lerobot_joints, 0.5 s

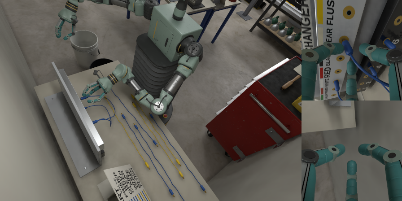R joints 80 53 -57 102 102 -94 104, 613 -273 292, 58 26 -77, 74 -56 37, 26, tips 0 -21 147, 18 11 147, -18 11 146. L joints 57 24 -71 112 26 -108 151, 639 95 181, 95 9 -31, -18 -67 -72, 30, tips 0 23 146, 20 -12 146, -20 -12 147. Torso joints 359. Base. Camera 794 625 1018, -45 -35 -83, -80 56 20
{"right_j1.pos": 79.5, "right_j2.pos": 53.5, "right_j3.pos": -56.6, "right_j4.pos": 102.5, "right_j5.pos": 102.2, "right_j6.pos": -94.1, "right_j7.pos": 103.8, "right_grip.pos": 18, "right_thumb_x.pos": 0.0, "right_thumb_y.pos": -21.1, "right_thumb_z.pos": 146.7, "right_index_x.pos": 18.1, "right_index_y.pos": 10.7, "right_index_z.pos": 146.6, "right_middle_x.pos": -18.4, "right_middle_y.pos": 10.7, "right_middle_z.pos": 146.5, "left_j1.pos": 57.1, "left_j2.pos": 24.1, "left_j3.pos": -71.4, "left_j4.pos": 111.8, "left_j5.pos": 26.4, "left_j6.pos": -108.4, "left_j7.pos": 150.8, "left_grip.pos": 21, "left_thumb_x.pos": 0.0, "left_thumb_y.pos": 22.6, "left_thumb_z.pos": 146.2, "left_index_x.pos": 19.8, "left_index_y.pos": -11.8, "left_index_z.pos": 146.4, "left_middle_x.pos": -20.0, "left_middle_y.pos": -11.8, "left_middle_z.pos": 146.7, "t1.pos": 359.5, "forward.pos": 0.0, "left.pos": 0.0, "turn_left.pos": 0.0}

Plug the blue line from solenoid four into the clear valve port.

{"right_j1.pos": 79.6, "right_j2.pos": 53.4, "right_j3.pos": -56.6, "right_j4.pos": 102.5, "right_j5.pos": 102.2, "right_j6.pos": -94.1, "right_j7.pos": 103.9, "right_grip.pos": 19, "right_thumb_x.pos": 0.0, "right_thumb_y.pos": -21.2, "right_thumb_z.pos": 146.7, "right_index_x.pos": 18.6, "right_index_y.pos": 10.6, "right_index_z.pos": 146.2, "right_middle_x.pos": -19.1, "right_middle_y.pos": 11.0, "right_middle_z.pos": 146.8, "left_j1.pos": 56.7, "left_j2.pos": 24.2, "left_j3.pos": -71.3, "left_j4.pos": 112.1, "left_j5.pos": 25.0, "left_j6.pos": -107.9, "left_j7.pos": 150.6, "left_grip.pos": 15, "left_thumb_x.pos": 0.0, "left_thumb_y.pos": 18.5, "left_thumb_z.pos": 146.2, "left_index_x.pos": 15.8, "left_index_y.pos": -8.8, "left_index_z.pos": 146.4, "left_middle_x.pos": -16.0, "left_middle_y.pos": -8.8, "left_middle_z.pos": 146.7, "t1.pos": 359.5, "forward.pos": 0.0, "left.pos": -0.2, "turn_left.pos": 0.0}
